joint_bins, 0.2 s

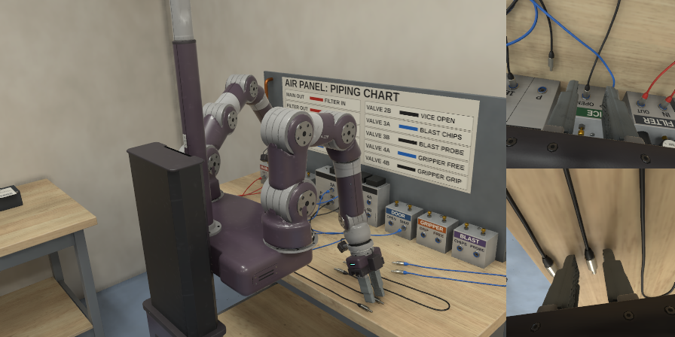R joints -2 1 89 80 -64 22 155, 303 -254 20, 0 -34 -94, 100 0 0, 32. L joints 22 52 2 83 12 30 -34, 565 370 137, 25 -1 -97, 3 100 0, 32. Torso joints 795. Base. Camera -620 -929 802, 58 74 -34, 77 -63 -6

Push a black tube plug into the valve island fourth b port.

128 135 126 126 121 127 136 86 128 128 128 128 128 128 128 86 128 128 128 128
